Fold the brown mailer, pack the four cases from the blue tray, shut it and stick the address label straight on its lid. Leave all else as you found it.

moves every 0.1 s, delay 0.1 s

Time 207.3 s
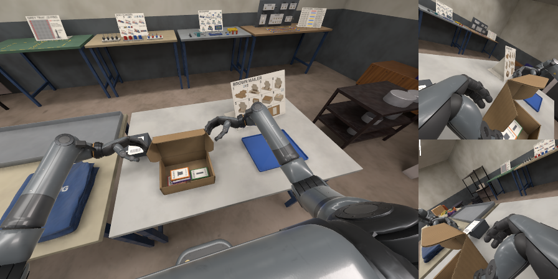C549 R503621360432541439435503576051t516512624i527581625m506580625r484581621e578608287 L428621338586544475474496404052t517487623i527419624m506419625r484419621e391601236 E486549

R491500492502500500500 L528494513502499498500
R482500484503500500500 L527498500503499500500
R477500480503500501500 L526499493503499501500
R478500479505500501500 L525500491505500501500
R489503479513500503500t501500499 L518504487513500503500
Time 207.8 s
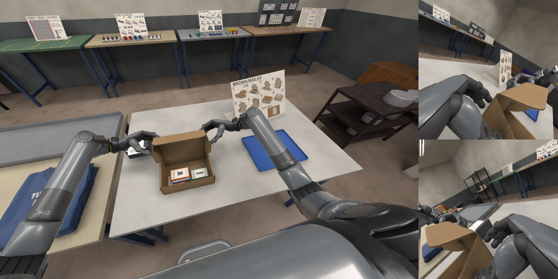C549 R495621354431543441435499576052t516512624i527581625m506581625r484581621e578611283 L443619342587543477474501403052t516487623i527419624m506419625r484419621e396604240 E486549

R500507477521499505500 L510506481521500505500
R505508475524499506500 L507507475525500506500
R506508476525499507500 L506508475525500506500
R505510480522500506500 L505510480522500505500
R503513484519500505500 L504513485520500504500t501500501
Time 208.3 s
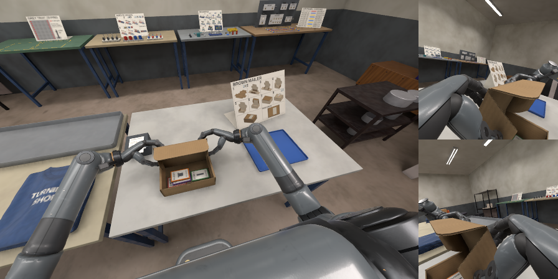C549 R496625343427557462436463568053t517512623i527582625m506581625r484581621e580618267 L448623332582557498473536411053t517488623i527418624m506419625r484419621e400611225 E486549

R503514487518499505500t500501500 L503514487519501504500i500502501
R503514488518499505500i500498500 L503513487518501504500
R504514487518499504500 L503513486518500504500i500503500
R503513487517499504500i500497500 L503513487517500504500i500501500r500502500
R502508492510500503500t500501501 L502508493510500502500t500494499i500503500m500502500r500505500
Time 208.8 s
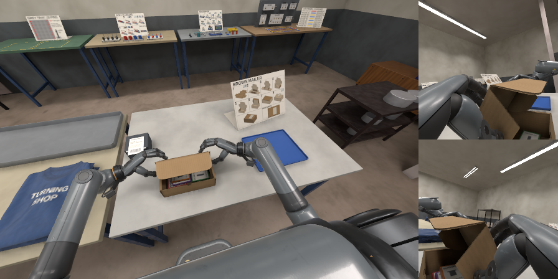C549 R497632336422560483440437550053t517512623i527583625m506581625r484581621e578621252 L449630325578560519469563429053t517488624i527418625m506419625r484419621e409616213 E486549

L500503498t500493499
Ri500496500 L500501500500501500500
Lt500495499i500505499m500503499r500503500
hold
Ri500496500 L499501502m500502500r500502500
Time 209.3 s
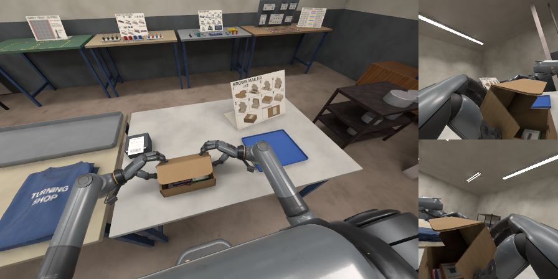C549 R498633335421560486441433546052t517512624i527582625m506581625r484581621e577621249 L449631324577560522467567433046t517483623i527419625m506422624r485425621e412617210 E486549

L496503505t501499500r500502500
L494504509501499500500
Rt500501500 L493505510m500501500r500502500
Rt500501499i500496500 L494507508503499501500t499502500i500500501m500499500r500498500
L498511503508500502500t499506500i500496500m500496500r499492500
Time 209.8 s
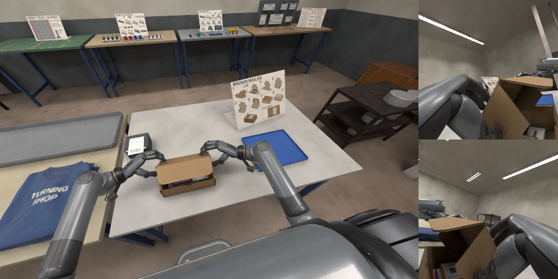C549 R498633335421560486441433546052t517512624i527581625m506581625r484581621e577621249 L447633327577560523468567434043t518483623i526423624m506423624r485427621e411618214 E486549

R503497503499502497500 L501512498512500503500e508504498
R512486515496510489500 L501507495515500504500t499506501i500498500m500497500
R515474525494517483500 L501503494515500504500
R503464526493520481500i500502500e511493515 L502502496509500502500r500499500
R485461520493519481500i500503500e495499524 Lt497506500
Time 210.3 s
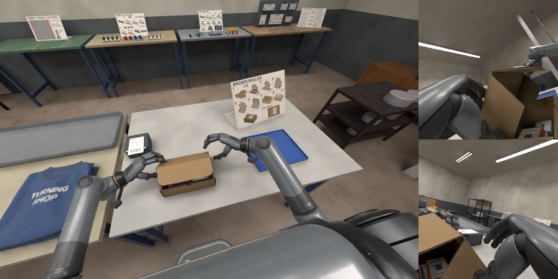C549 R502626343432573493439449561049t517513623i526578625m506581625r484581621e582619251 L446636327573557537464579451051t518485624i527416625m506419624r484419621e415620213 E486549

R468464510493519482500t500499501e480504528 Lt497507500i500504500
R459470501494519484500e468507530
R455475492495517485500e460506531 Li500505500
R454480485495516485500 Lt497508500
R456487477495515486500 Li499505500
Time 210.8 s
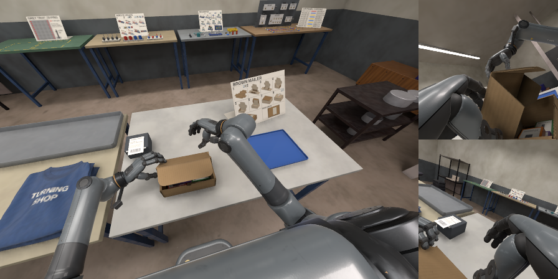C549 R484610344457590501452476584052t517512624i527580625m506581625r484581621e570621266 L446636327573556538464579451051t518485624i527417625m506419624r484419621e416620213 E486549

R461495470495514486500 Lt496509500i499505500
R472503463496513487500e476496517
R485511459496512488500e490497510 Lt496509499i499506499
R502519460495511488500e496501497 Lt496510499
R510519466495509490500e499504490
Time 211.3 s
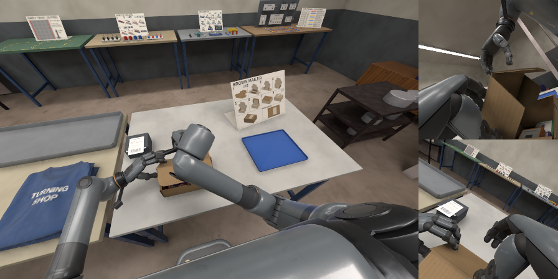C549 R470611325481598501471494596052t517512624i527580625m506581625r484581621e555620276 L447636327574556538464579451051t517486624i527419625m506419624r484419621e416620213 E486549

R508512481497505494500
R502504495498501498500 Lt496510500
hold
hold
Li500504500
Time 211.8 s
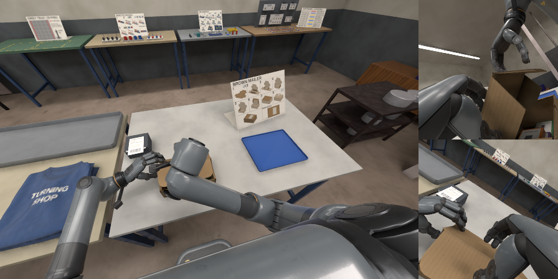C549 R473615318488599498477499597052t517512624i527580625m506581625r484581621e554621274 L447636327574556538464579451051t517487623i527420624m506419624r484419621e416620213 E486549

hold
R498507500501500499500
R496515498502501498500 Lt496511499
R496519497504501498500
R496520498506500500500 Li500504500
R496520503508499504500 Lt496511500
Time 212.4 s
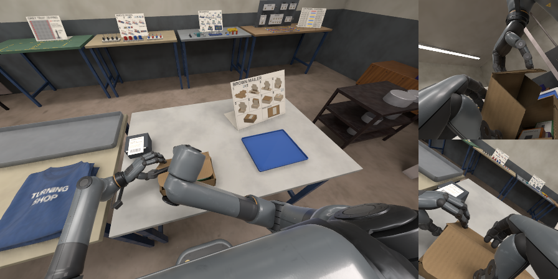C549 R472621317490599501478497598052t517512624i527580625m506581625r484581621e556621272 L447636327574556538464579451051t517487623i527420625m506419624r484419621e416620213 E486549

R497519510510498507500
R497518513511498506500t501502500 Li500501500
R497516513511499504500t501502499 Li500498500
R498515508511500503500t501503499 Lt498512500i500497500
R500513500511500503500 Li500497500
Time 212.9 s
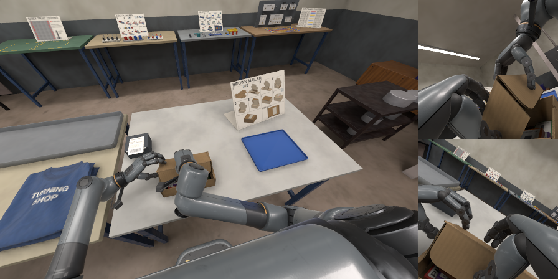C549 R470629322482596519477477595054t517510624i527580625m506581625r484581621e566621269 L446636327574556538464580452049t516486623i526423625m506419624r484419621e416620213 E486549

R501510497509500503500t500504500 Li500498500
Lt498513499
Lt498514499
R499501501t500503500m500499499 L499501501
Rt500504500
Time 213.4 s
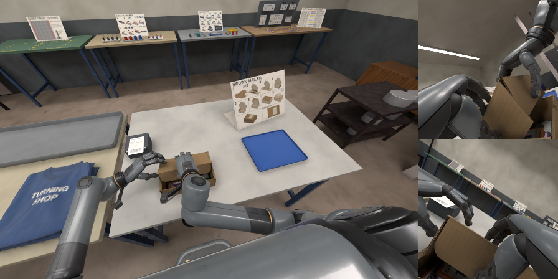C549 R470633322478593531478465591053t517512623i527581625m506582625r484581621e571621266 L446636327574556538464580452050t516486624i527420625m506419624r484419621e416620213 E486549

Lt499513499
hold
Rm500498500 Lt499511499
Lt499511500
R501508499507500502500 L499505500t499510500
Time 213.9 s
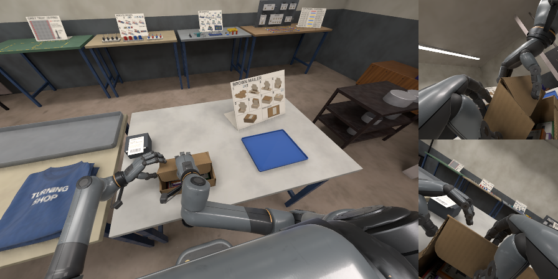C549 R470633321478593530478465591053t517512623i527581625m506582624r484582621e571621266 L447635327574556538464580452053t516489623i527420625m506419624r484419621e416620213 E486549

R502518495516501504500 L498508500t499509500
R502522492518501504500 L499509499
R502519493515500503500t500503501
R501511492503500500500r500499500
R501502490490501496500m500497500e495503495 L499506501
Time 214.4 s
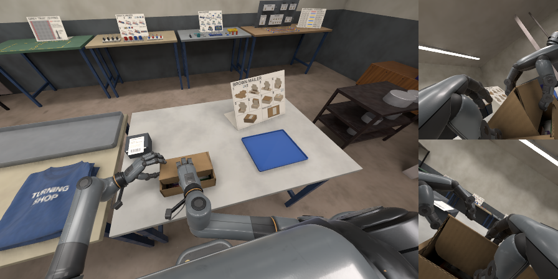C549 R471639319474582551481444581052t517513623i527582625m506582624r484582621e577620262 L446636327574556538464580452049t517485623i527420625m506419624r484419621e416620213 E486549

R502497488482502493500t500502500i500500499m500498500r500499500e489505494 L490499498t498514499
R502496487480502492500t500503499i500497499e483507493 L477489495499500501500
R501497491477501492500t500505499i500496500m500495499e478507496 L467484488492498505500t498512499
R499498498475500493500m500495499e473506502 L464483482483495511500t500496500
R499499501473500493500r500499500 L465485478478493515500t501491501
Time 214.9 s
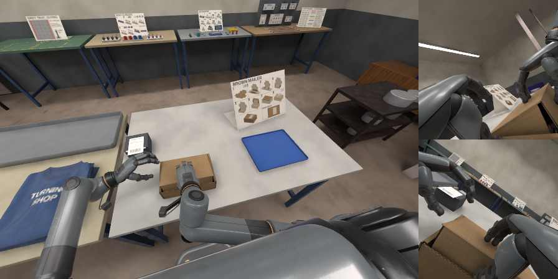C549 R472638313485596525479472594052t517514624i527581624m506586625r484582621e570623259 L437633323571561535462575447062t516498623i527420625m506419624r484419621e411617210 E486549

R499500501473500493500t500505500i500497500m500494500 L466486478477492516500t501491501
R499503501479500495500e476500510 L466486479476492515500
R500508501487500497500t500495500i500501500r500498500e491498510 L466487480476492515500
R500510501492500498500t500492500i500504500m500500501r500499500e499498509 L477491486483495511500
R501511500493501499500m500501500r500501500e501498509 L491496494t500499500
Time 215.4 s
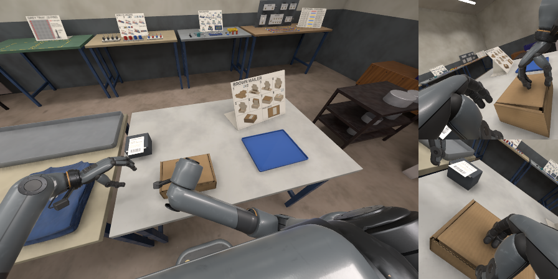C549 R472640312495599485477514596042t517520623i526577625m506580624r484581621e557624263 L417626311545589511456533416053t517488624i527419625m506419624r484419621e392599198 E486549

R501507500r500501500 L499499499499500501500
R501506500498500499500
R501496500
R501482499m500502502e495498509
R510472501m500501501e502497511
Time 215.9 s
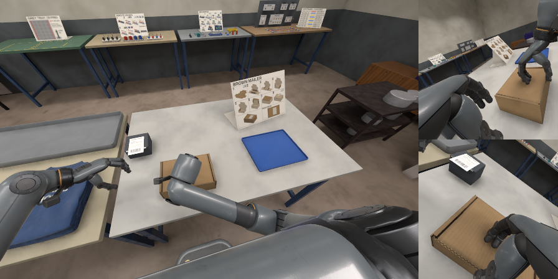C549 R472641312497598479478520595051t517513623i527581625m506581624r484581621e557623266 L414625309541591506456526414052t517488624i527419625m506419624r484419621e389596198 E486549

R525473502e511497505
R533476503497500497500e510498503
R533478503493500493500e511491521
R523484503493500493500e513487530
R509493503e508492518
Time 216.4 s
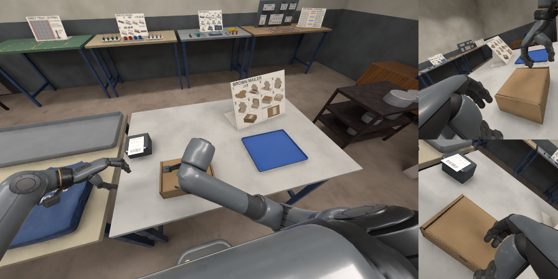C549 R485627313501596474479526594052t517512623i527581625m506582625r484581621e561621273 L414625309541591506456526414052t517488624i527419625m506419624r484419621e389596199 E486549

hold
hold
hold
hold
L497502517504488504500t500496500i500504500m500504500r500504500
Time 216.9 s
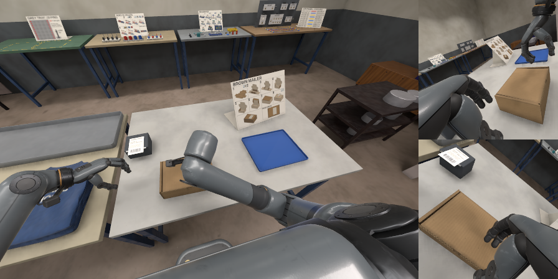C549 R487625313504596471479529593052t517512623i527581625m506582625r484581621e563619277 L414625309541591506456526414052t517488624i527419625m506419624r484419621e389596198 E486549

L494504533508475509500t500491500i499509500m500509500r501509500e509510498
L494503537510472510500t500496500i500502500m500501500r501506500e516519502
L495501536510473510500t500499500i500501500m500501500r500501500e527531508
L495501537511473510500t500496500i500504500m500504500r500503500e540542517
L494501538511472511500t500496500i500505500m500505500e554547525
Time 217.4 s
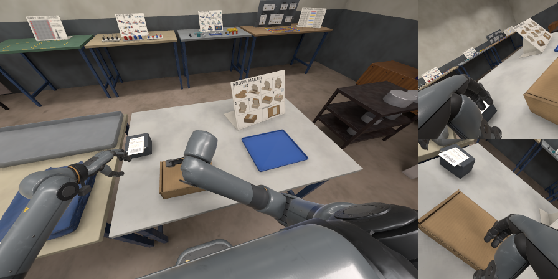C549 R487625313504596471479529593052t517512623i527581625m506582625r484581621e563619277 L411626325522593529487533406042t517482624i526424625m506423624r485425621e396604200 E486549

L494502539511471511500t500495500m500505500
L495502539510471511500t501486497i499507499m500504499
L499502527507481508500t500499500i500501500m500501500r500501500
L502500510503493504500
L500500501501498501500
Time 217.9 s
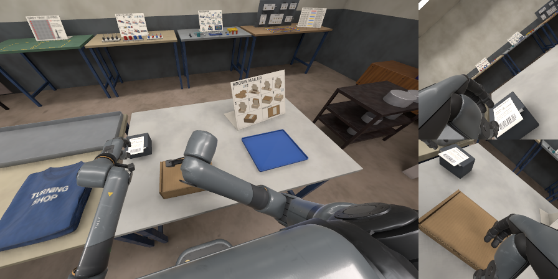C549 R487625313504596471479529593052t517512623i527581625m506582625r484581621e563619277 L407627344488587547523549416024t517471623i525432624m506430624r485429621e426623215 E486549

hold
R500500499
hold
hold
L501501500
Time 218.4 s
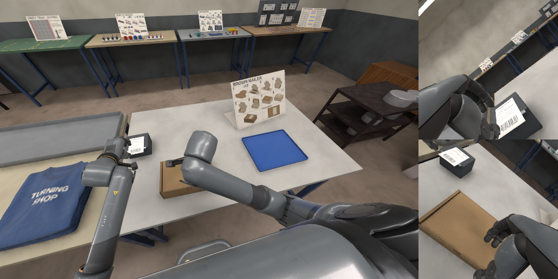C549 R487625313504596471479529593052t517512623i527581625m506582625r484581621e563619277 L407627345486587548524550417031t517477624i526430625m506429624r485429621e428624216 E486549

hold
hold
hold
L501514497506500502500e510501487
L502529495513500504500e520502477
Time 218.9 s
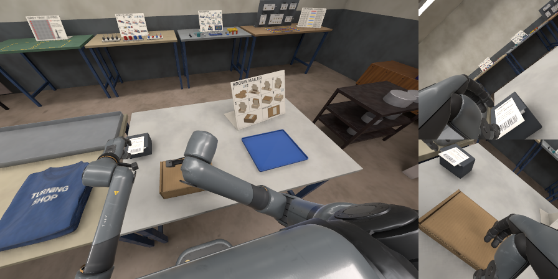C549 R487625313504596471479529593052t517512623i527581625m506582625r484581621e563619277 L407627345486587548524550417031t517477624i526430625m506429624r485429621e428624216 E486549

L502535498515500504500e531503484
L501533504515500504500e547505501
L497527514515500504500e554503521
L495519523514501504500e545500536
L495511525509500503500e523498534
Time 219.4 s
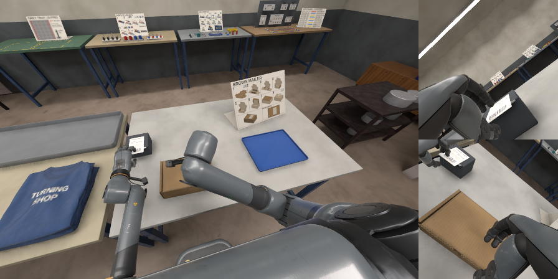C549 R487625313504596471479529593052t517512623i527581625m506582625r484581621e563619277 L407642348481570568519571432031t517477624i526430625m506429624r485429621e447626214 E486549

L495505521e504499524
L497500512500500500500e498500513
L499499503
hold
hold
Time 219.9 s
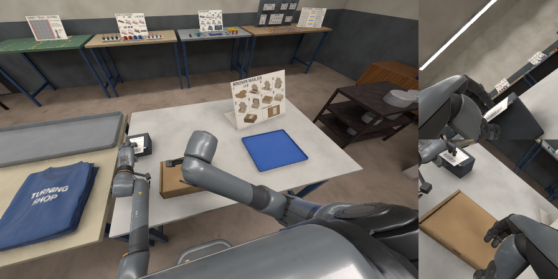C549 R487625313504596471479529593052t517512623i527581625m506582625r484581621e563619277 L405645356479564574517577438031t517477624i526430625m506429624r485429621e452625225 E486549

hold
hold
L499500500
L499500499
L499500499
hold
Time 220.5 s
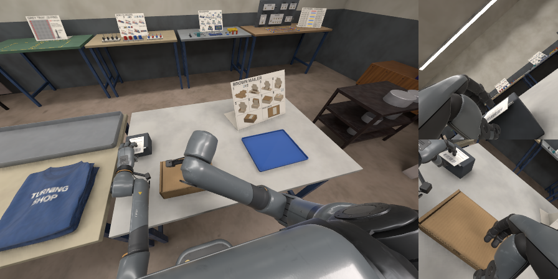C549 R487625313504596471479529593052t517512623i527581625m506582625r484581621e563619277 L405645356479564574517577438031t517477624i526430625m506429624r485429621e452625225 E486549

hold
Lt500497500i500503500m500503500r500503500
Lt500495500i500505500m500505500r500505500
Lt500495500r500505500
Lt500495500i500505500m500505500r500505500
Lt500495500i500505500m500505500r500505500
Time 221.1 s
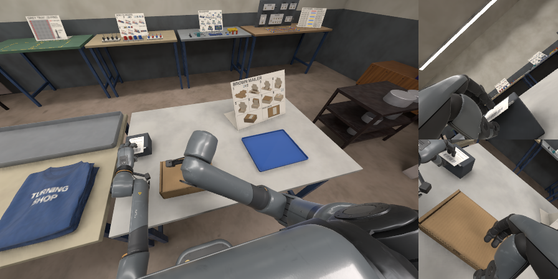C549 R487625313504596471479529593052t517512623i527581625m506582625r484581621e563619277 L405645356479564574517577438022t517473624i525434625m506434624r486434621e452625225 E486549

Lt500495500i500505500m500505500r500505500
Lt500495500i500505500m500505500r500505500
Lt500495500i500505500m500505500r500505500
Lt500495500i500505500m500505500r500505500
Lt500495500i499505500m500505500r500505500
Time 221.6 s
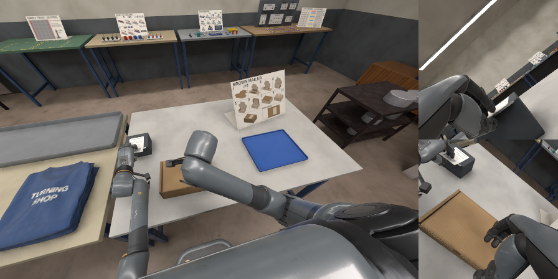C549 R487625313504596471479529593052t517512623i527581625m506582625r484581621e563619277 L405645356479564574517577438007t517465624i524442625m506442625r486442621e452625225 E486549

Lt500495500m500505500r500505500
Lt501493498i500505498m500502499r500505500
Lt503480491i499512494m500506496
Lt505468483i498519490m500510494r500506497
L500501500t505468482i498521490m500511494r501508496
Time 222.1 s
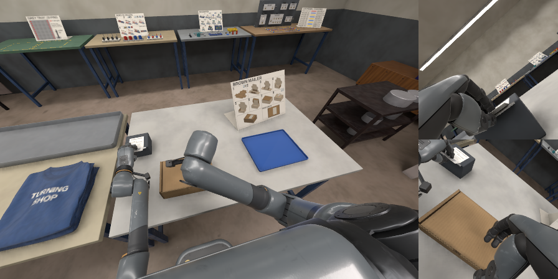C549 R487625313504596471479529593052t517512623i527581625m506582625r484581621e563619277 L405644356479564574517577438000t517458622i524445624m506444624r487446622e452625225 E486549

L500497499502500500500m500511494
L500492498504500501500m500511494r501507497
L500488498505500501500t505470484i498521490
L500485498506500501500t505471484m500512494
L501477497506500501500
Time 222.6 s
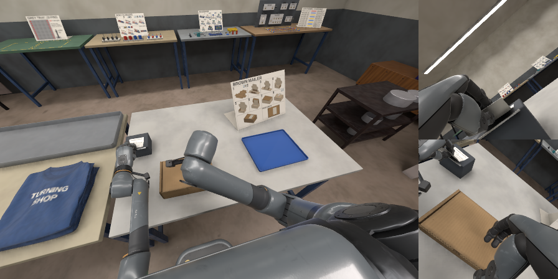C549 R487625313504596471479529593052t517512623i527581625m506582625r484581621e563619277 L405640356478559578515581443000t516456621i524446624m506445624r487453619e453625225 E486549

L502469496507500502500e501500492
L502464495508500502500e500500491
L503465491508500502500e501500489
L507468478508500502500e505499477
L510473467508500502500e508498466
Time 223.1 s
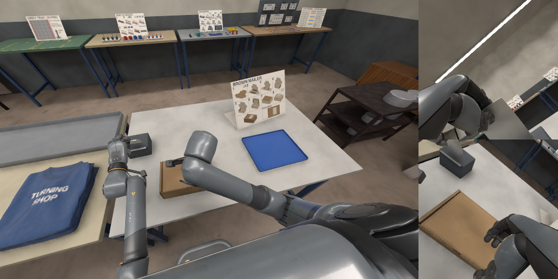C549 R487625313504596471479529593052t517512623i527581625m506582625r484581621e563619277 L406622352476546585513589455000t516456621i524446624m506445624r487453618e454625221 E486549

L508483475505500502500
L503494491502500501500t506473485i498521489m500513493
hold
hold
hold
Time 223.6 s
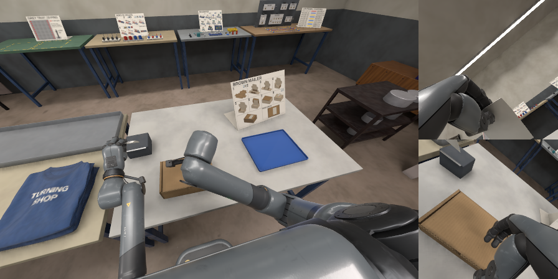C549 R487625313504596471479529593052t517512623i527581625m506582625r484581621e563619277 L408616344475541588511591461000t517456621i524446624m506445624r487453618e456624211 E486549

hold
L501499499
L501499499
hold
hold
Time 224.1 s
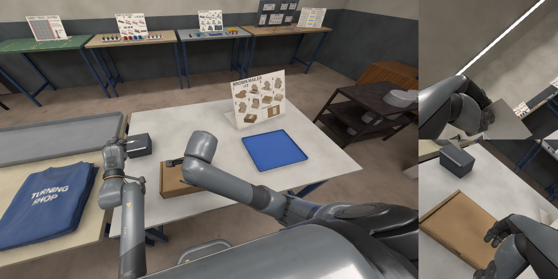C549 R487625313504596471479529593052t517512623i527581625m506582625r484581621e563619277 L409616344475541588511591461000t517456621i524446624m506445624r487453618e456624211 E486549

hold
B496500500
B483500500
B467500500
B457500499
B455500499
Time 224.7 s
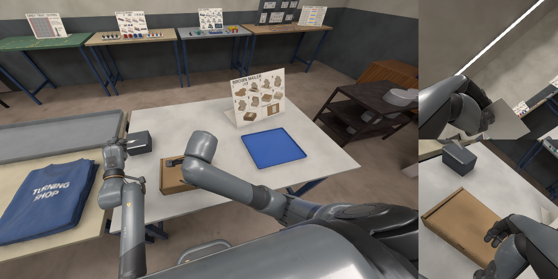C550 R487626312504595470480530593052t517512623i527581625m506582625r484581621e564618274 L409617343475541588511591460000t517456621i524446624m506445624r487453618e457624209 E486549

B462500499
Lt505474486m500514492 B476500499
hold
hold
hold
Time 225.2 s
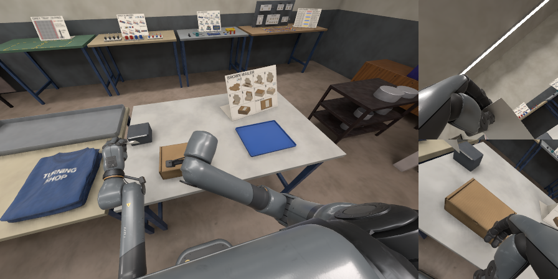C549 R487625313503596471479529594052t517512623i527581625m506582625r484581621e563619278 L409615344475540588511591461000t516456621i524446624m506445624r487453618e456624212 E486549

hold
hold
hold
hold
hold
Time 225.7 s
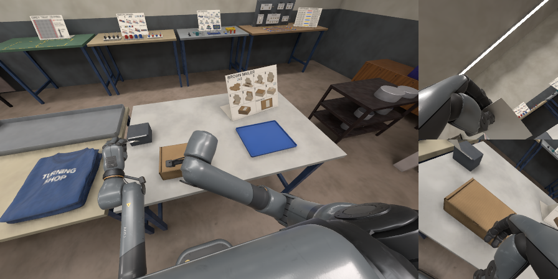C549 R487625313504596471479529593052t517512623i527581625m506582625r484581621e563619277 L409616344475541588511591461000t516456621i524446624m506445624r487453618e456624212 E486549

hold
hold
hold
hold
Le496500497
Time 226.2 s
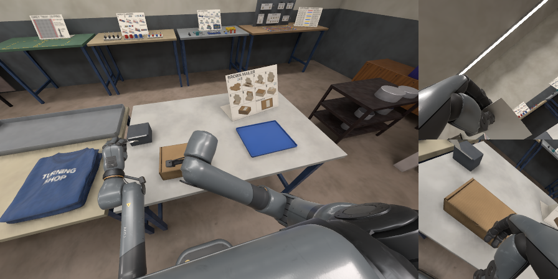C549 R487625313504596471479529593052t517512623i527581625m506582625r484581621e563619277 L409616344475541588511591461000t516456621i524446624m506445624r487453618e456624211 E486549

hold
hold
Lt506474487i498522488e497500497
hold
hold
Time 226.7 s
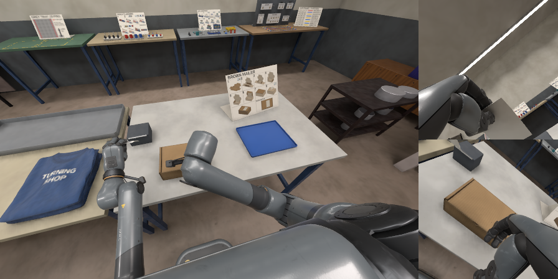C549 R487626313504596471479529593052t517512623i527581625m506582625r484581621e563619277 L408616344475541588511591461000t517456622i524446624m506445624r487453618e455624210 E486549

hold
Le506500500
L501500500e509500501
R501500501500499500500t500503500i500497500m500497499r500497500 L504500500e513499501
R507499509501493501500t500509500i499492500m500491499r501492500 L523500500502502500500e509497490
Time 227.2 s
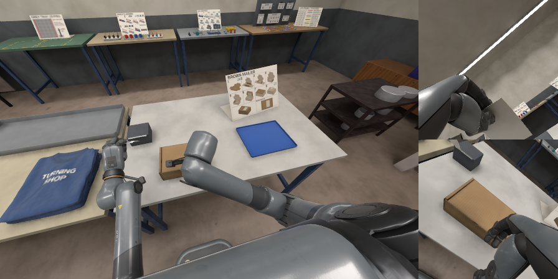C549 R487626313504596471479529593052t517512623i527581625m506582625r484581621e563619277 L408616344475541588511591461000t517457622i524447624m506445624r487453618e456624210 E486549

R513498518501486503500t500512500i499488500m500488500r501488500 L541501498503503501500e505497480
R515497522502484504500t500511500i499489500m500489500r501489500 L554501497504503501500e502497477
R514497522503484505500t500503500i500498500m500499500r500495500 L563499497504504501500e496497477
R512498523506483507500t501515497i499492498m500496499r500497500 L562500497504504501500e488498480
R511498523509484509500t500502500i500498500m500498500 L553504497504503501500e485499488
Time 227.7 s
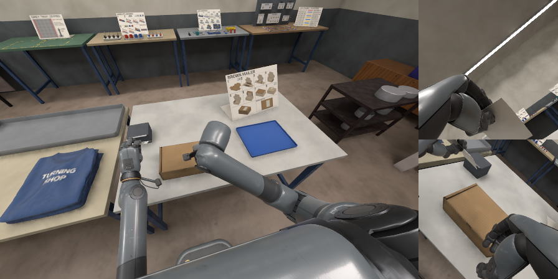C549 R493625322505597475457525587028t517524624i525569625m506569624r486568621e572616278 L428616343477536591509593465000t517457622i524447624m506445624r487453618e457623203 E486549

R510499524508484508500t500507498i500494499m500496499 L549505498504503501500e487500495
R508500525506484507500t501516494i499489497m500493498 L550506498503503501500e490501499
R506501525506484506500t499496501i500502501m500500501 L549507499503503501500e491502503
R505501526506484506500 L548509499504503501500e483504510
R503500526505484506500m500503501 L547513500504503501500e473506519
